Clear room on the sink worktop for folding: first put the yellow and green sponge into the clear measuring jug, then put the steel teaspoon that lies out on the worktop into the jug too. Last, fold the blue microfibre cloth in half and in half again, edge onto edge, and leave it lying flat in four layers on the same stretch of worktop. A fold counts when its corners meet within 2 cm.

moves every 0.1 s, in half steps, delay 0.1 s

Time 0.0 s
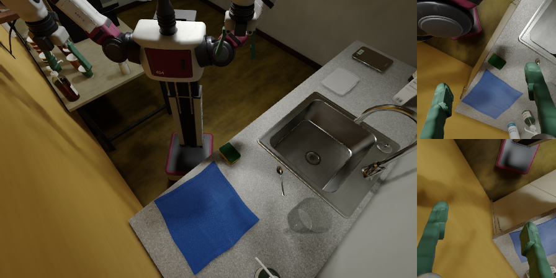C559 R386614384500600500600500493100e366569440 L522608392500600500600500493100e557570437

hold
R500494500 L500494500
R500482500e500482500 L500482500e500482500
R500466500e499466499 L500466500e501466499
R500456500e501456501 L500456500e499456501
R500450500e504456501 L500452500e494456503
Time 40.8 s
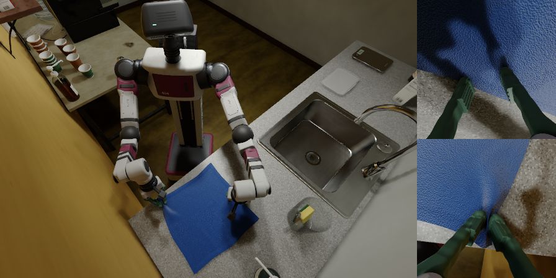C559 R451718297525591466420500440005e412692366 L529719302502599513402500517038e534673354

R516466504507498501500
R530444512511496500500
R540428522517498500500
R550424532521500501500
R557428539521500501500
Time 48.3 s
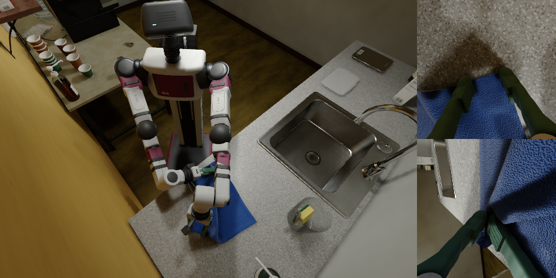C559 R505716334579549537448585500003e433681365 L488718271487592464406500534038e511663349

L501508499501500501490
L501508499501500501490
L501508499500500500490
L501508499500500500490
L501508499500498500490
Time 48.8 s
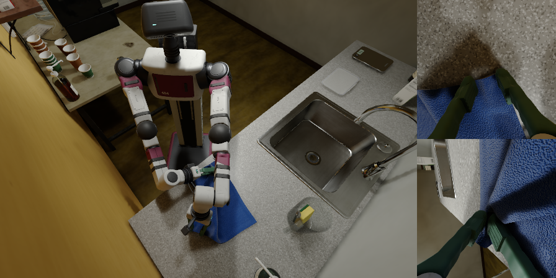C559 R505716334579548537448585500003e433682365 L488718271487592464406500534028e511664349

L501508499503498500490
L501506501503500500491
L501506501500500500493
L501506499500500500495
hold
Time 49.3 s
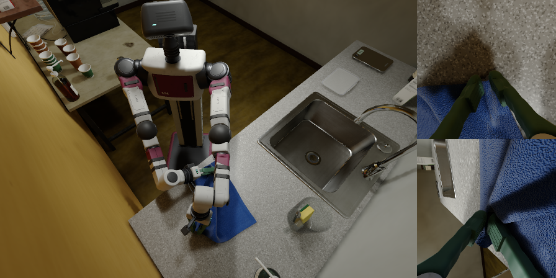C559 R505716334579548537448585500003e433682365 L487718271487592464406500533009e511665349

hold
L501504499
hold
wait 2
L508488500500496500500
L517470500500492500500
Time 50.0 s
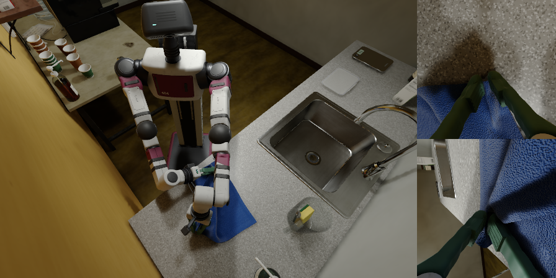C559 R505716334579548537448585500003e433682365 L488718271488592464406500533007e511664349

L528450499500488500500
L537436499500482500500
L548432502501474501500
L558434503501470501500
L567442503500466503500
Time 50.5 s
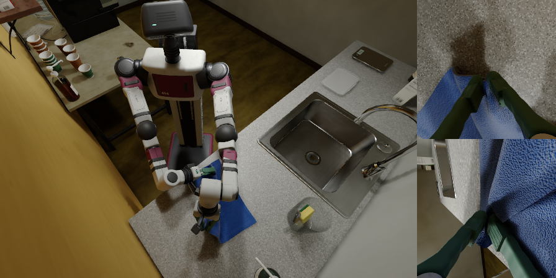C559 R505716334579548537448585500003e433682365 L498702272494592462401500516005e517665349

L572452503500460506500
L578472503500458506500
L578488503500460506490
L562504502500468506500
L542510502500476503500
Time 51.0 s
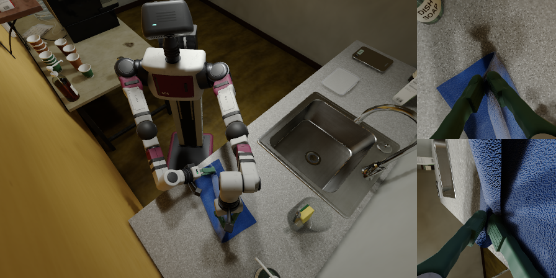C559 R505716334579548537448585500003e433682365 L518693273503592462402494479005e527661350

L521508501
L507502498
hold
hold
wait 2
L514508497499492501500
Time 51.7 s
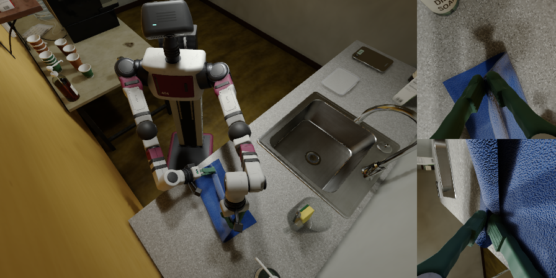C559 R505716334579548537448585500003e433682365 L522695273505592462404494472004e529662351

L531518499500486503500
L545532499500482503500
L554546499499480501500
L550552500497482500500
L540552499497488500500
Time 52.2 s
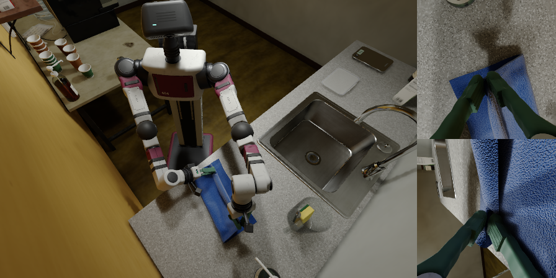C559 R505716334580548537448585500003e433682365 L531701273509592463409492460004e533665352

L530548498499492499500
L523546500
L517542500499498499500
L513532501499498499526
L507518501499498499500
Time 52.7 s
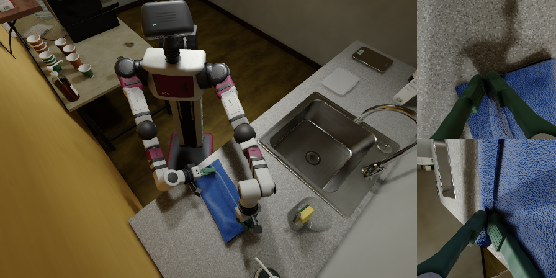C559 R505716334579548537448585500003e433682365 L539714274512592462412492454004e536672354

hold
hold
hold
hold
hold
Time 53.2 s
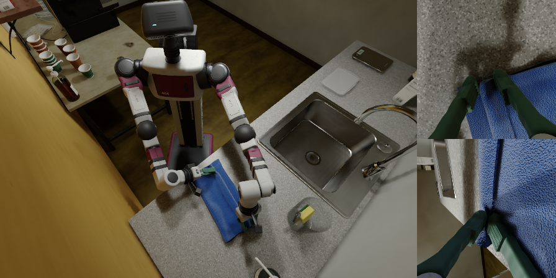C559 R505716334579548537448585500003e433682365 L540716274513591461412492453026e537673355

hold
R499502501501498501527
R499498501
R501494501
R503490500
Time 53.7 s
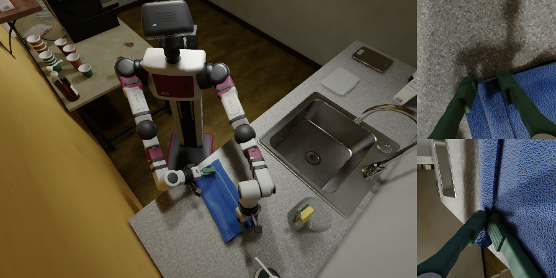C559 R505715334579548538448585501006e434680365 L540716274513591461412492453030e537673355

R504490501 L500500500
R504492501
R503496500
hold
R500500500
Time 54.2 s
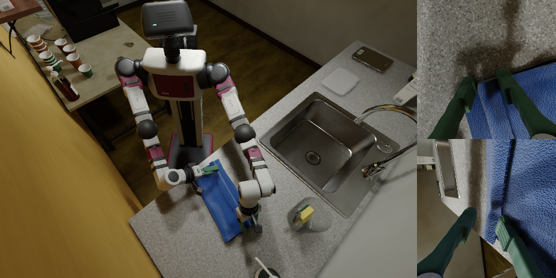C559 R507713334579548538448585501030e434679365 L540716274513591461412492453030e537673355

hold
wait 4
L499500501
hold
hold
hold
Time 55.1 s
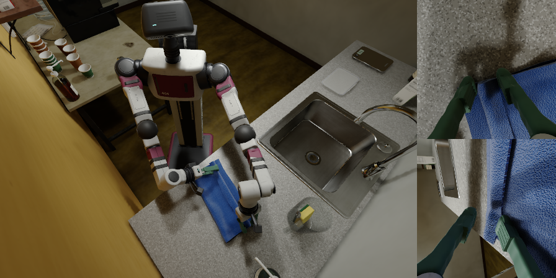C559 R507713334579548538447585500030e434679365 L539716274513591461412492453030e537674355

L497500500501504499508
L496498501503508497500
L497498503503510494500
L497500503503512494500
L496502504503512497500
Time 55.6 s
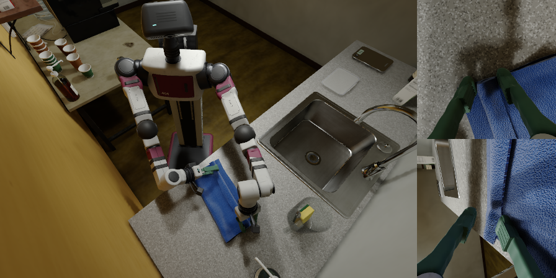C559 R507713334579549538447585500030e434679365 L539716274513592462409496459034e536674355

L493500504503512497500
L493502507506510497500
R500498500 L495506511507506498500
R501492501501498501500 L504504513506498500500
R503486503 L516502515504490501500
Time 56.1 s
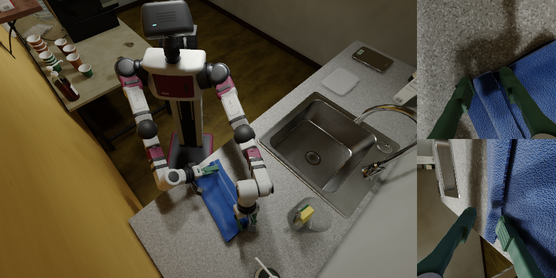C559 R507712334579549538447585501030e434679365 L537717276512593465406500466038e536674355

R503480503501498501500 L523500514504488501500
R504476504 L524500515504488501500
R504472504500498500500 L524500515504488501500
R503470503 L523498514504492501500
R501470501500498497500 L526492514504494499500
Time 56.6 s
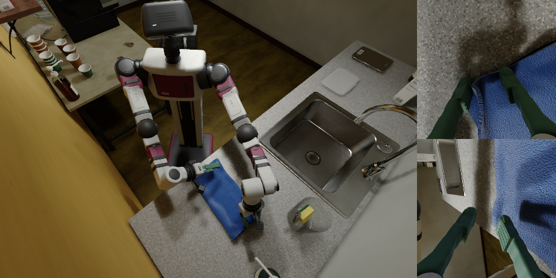C559 R508706335577549540446584500030e435677364 L544717280514594470410500456038e539674356

R500474500499496496500 L527488515504494499500
R500484500 L524476515
R500496500500500500500 L523466514503500500500
L514460508
L507462504
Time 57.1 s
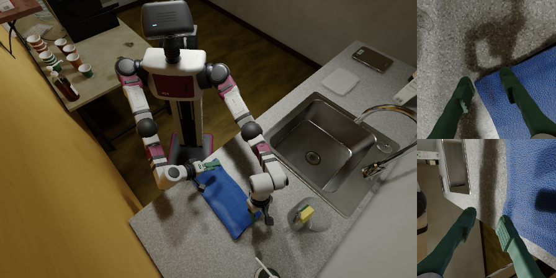C559 R508702335577548541448585499030e435675364 L551711284515595473411501454038e544672357

L501478501
hold
hold
L500500500499500501500
hold
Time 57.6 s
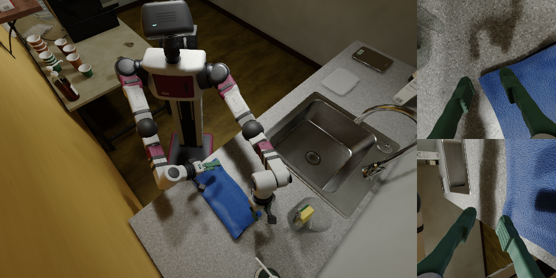C559 R508702335577548541448585499030e435675364 L551707284515595474411501454038e544669357

hold
hold
hold
R500498503
hold
R500498503
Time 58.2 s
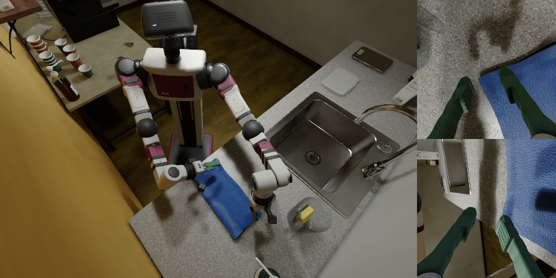C559 R508701335578548541448585499030e435676364 L551707284515595473411501454038e545670357

hold
hold
hold
R500490500e500488500 L500490500e499488499
R500474500e500472500 L500474500e499472499
R499460501e500462500 L499458501e499460499
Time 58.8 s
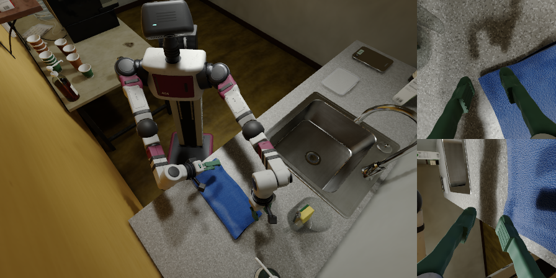C559 R508700335578548541448585499030e435675364 L551706284515595473411501454038e545669357

R499450501e500458500 L499450501e499454499
R499448501e500458500 L499450501e499452499
R500454500e500458500 L501454501e499454499
R500462500e500460500 L501460501e500458500
R500470500e500460500 L500472500e499464501
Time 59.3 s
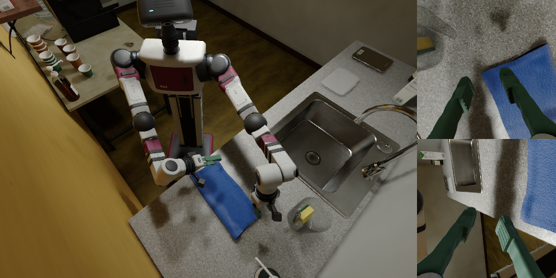C559 R508687335578548541448585499030e435664364 L551693284515595473411501454038e544656357

R500486500e500474500 L500486500
hold
hold
hold
hold
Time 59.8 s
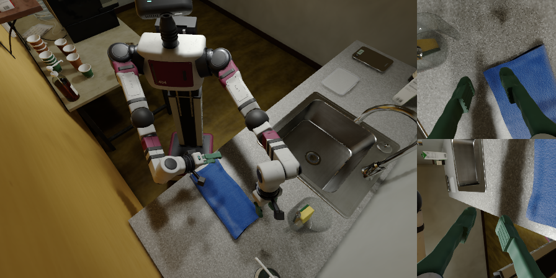C559 R508684335577548541448585499030e435658364 L551689284515595473411501454038e545652357

R492496500499500499508 L486504506503508500500
R484494499494500497500 L471512513504520501500
R473492496493500496500 L452520524504532501500
R460490495491502495500 L438526535506544500500
R448490497490504496500 L426530545504554501500
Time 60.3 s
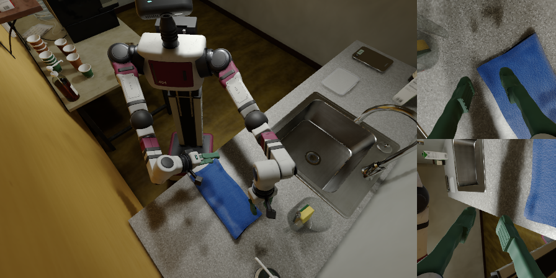C559 R505683334578548539449586496034e433663364 L545691287511596474406501467038e545657359

R436490500487504499500 L418532554504560501500
R426492501486506500500 L416530561503562503500
R421494504487510502500 L416528567500562503500
R415496510487512504500 L417526572497562503500
R410498513487514507500 L419524578496562504500
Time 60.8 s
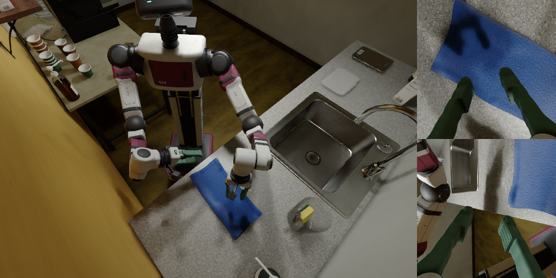C559 R484680334581552525449585488038e418680370 L521700304494596473404502528038e545677369

R407498516485516510500 L421524582496560504500
R406500520482516513500 L424524582494556506500
R403502526481518517500 L432524579495550509500
R402502530481520520500 L442522572496544510500
R409504531481518520500 L457516556499532507500
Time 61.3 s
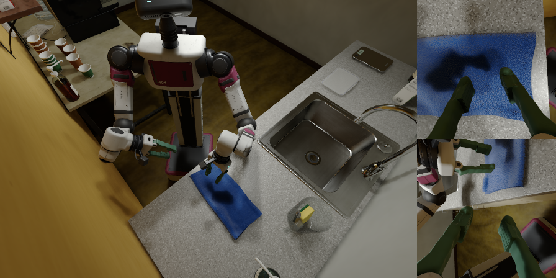C559 R457680340576565501436575484038e398689377 L501707326475594475431501573038e542692381

R421504530481516520500 L474512539499518504500
R440504522485514519500 L488506519500508503500
R461502515490508513500 L496502504
R482500507496504507500 L501502499501502501500
hold
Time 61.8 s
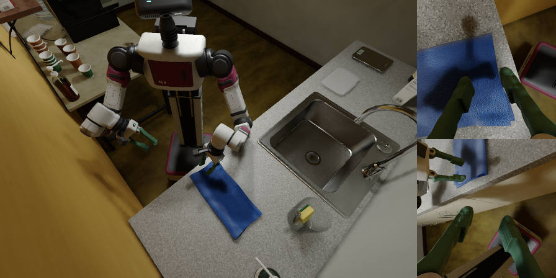C559 R441681347564574482424562483038e385689383 L496709334470593477441500581038e541695384

L501500499
hold
R500500500 L500502500
L500518497501500496500
L500534494503500494500
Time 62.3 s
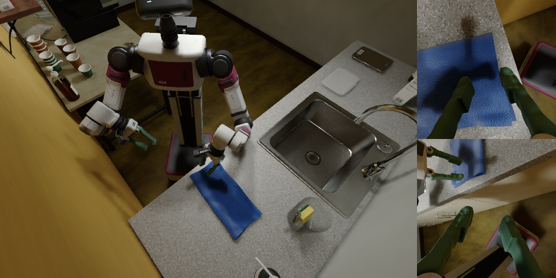C559 R440681347563575481423561484038e384689383 L496710333470593478441500581038e540695384

L500540494506502494500
L500540494506502494500
L500524497503502494500
hold
L501508499500500500490
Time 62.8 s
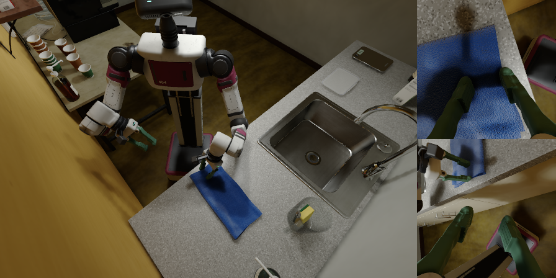C559 R440681347563575481423561484038e384689383 L496718332474595481443500582038e537697385

L501508499501500501490
L500508500501500501490
hold
L501508499500498500490
L501506499503498500490
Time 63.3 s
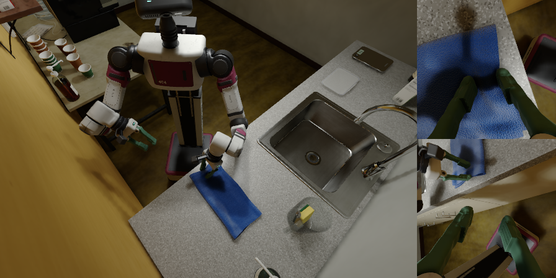C559 R440681347563575481423561484038e384689383 L496718332474595481443500582028e537698385

L501506501503500500490
L500506500500500500491
L500506500500500500493
L499504501501500501495
L500504500
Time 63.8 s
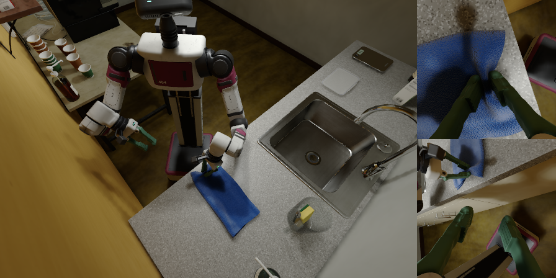C559 R440681347563575481423561484038e384689383 L496718332474595481443501582009e537698385

hold
hold
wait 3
L506490494496502499500
L510472487490504496500
L516450474483506492500
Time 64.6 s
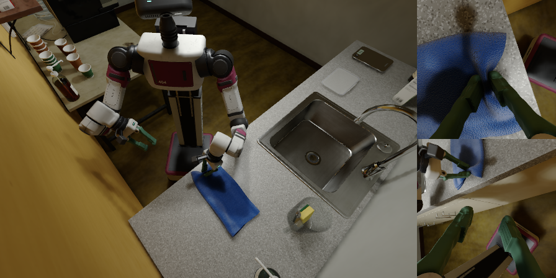C559 R440681347563575481423561484038e384689383 L497716331475595480444502583007e538696384

L525434466477506489500
L532428458476502488500
L536428451476498485500
L543440441478496482500
L547452434483494481500
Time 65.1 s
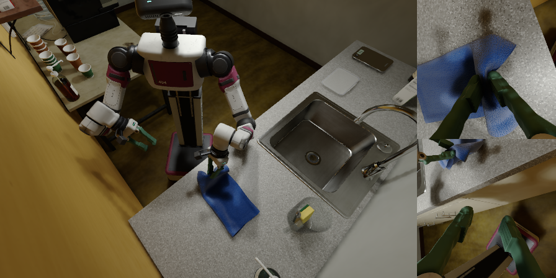C559 R440681347563575481423561484038e384689383 L504700321483591463447524581006e543687377

L550472431488490480500
L548488435491490480490
L537500450494492486500
L525506468494496492500
L512506484497498494500
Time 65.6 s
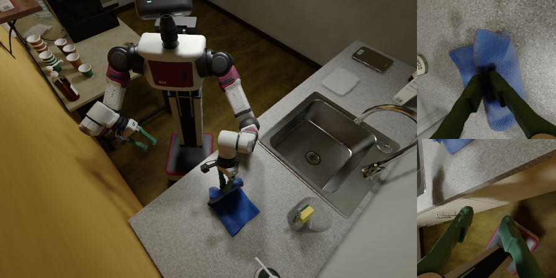C559 R440681347563575481423561484038e384689383 L516693304501588453447540575006e544679370

L504502496
hold
hold
hold
hold
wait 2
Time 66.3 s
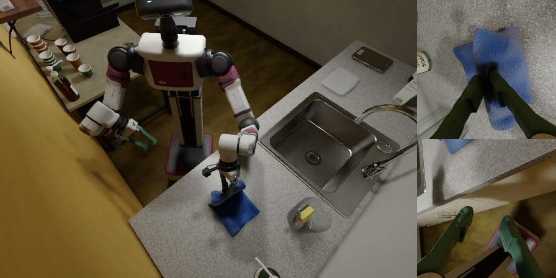C559 R440681347563575481423561484038e384689383 L518694302504588452447542574005e544679369

L510512487497500497500
L519526471497498494500
L526542461497498494500
L530552457496498493500
L528556463
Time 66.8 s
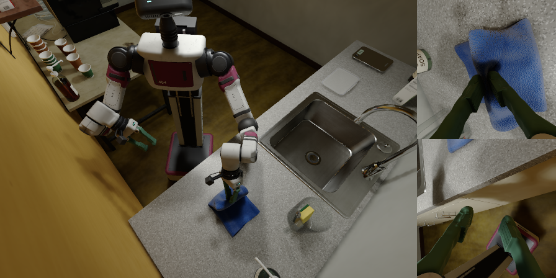C559 R440681347563575481423561484038e384689383 L522701295507587451448545573005e543680370

L522554471497500497500
L517546480497500497500
L511538486497500497500
L506522494
hold
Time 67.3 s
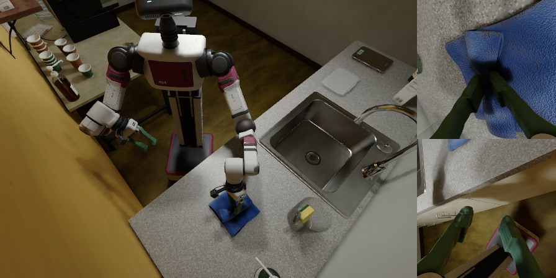C559 R440681347563575481423561484038e384689383 L527714289510586450449547572005e541683371

L500502500
hold
hold
L499496501
L497492503
L499498504
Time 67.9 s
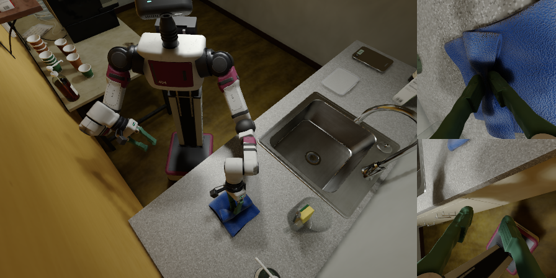C559 R440681347563575481423561484038e384689383 L527713289510586450449548572005e541683371

L499506504500500500520
hold
hold
hold
hold
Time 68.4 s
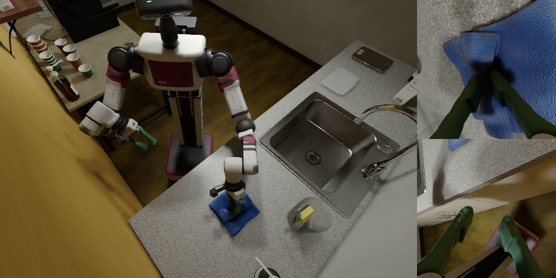C559 R440681347563575481423561484038e384689383 L527714290510586450449548572010e541684372

hold
hold
hold
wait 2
L500482500
L500462500501500501507
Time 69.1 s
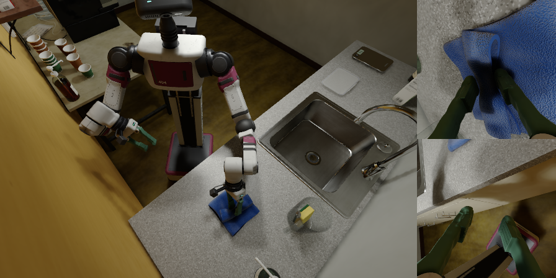C559 R440681347563575481423561484038e384689383 L527712290510586450449548572025e541683371

L499436501
L500416503500500500535
L500408508499500499500
L499410513499502499538
L497428511
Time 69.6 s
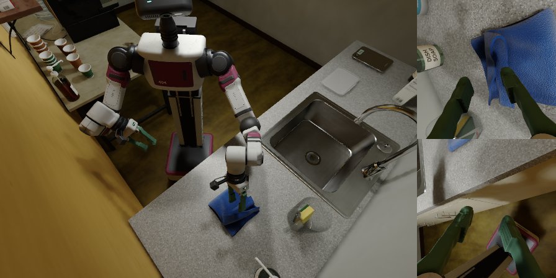C559 R440681347563575481423561484038e384689383 L526690291509586449450548572049e544673366

L499452507
L500476503500500500500
hold
L500500500
hold
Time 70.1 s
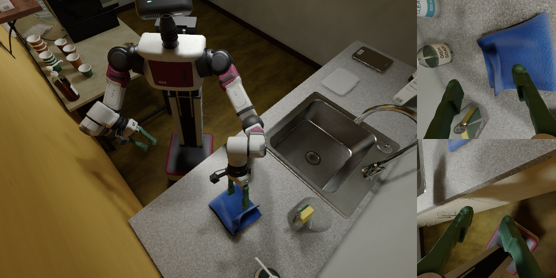C559 R440681347563575481423561484038e384689383 L526684292509586449450548572070e545670364

hold
hold
L500500500499498501486
L503504497501492504500
L507510493504484510468
L511518488506472517500
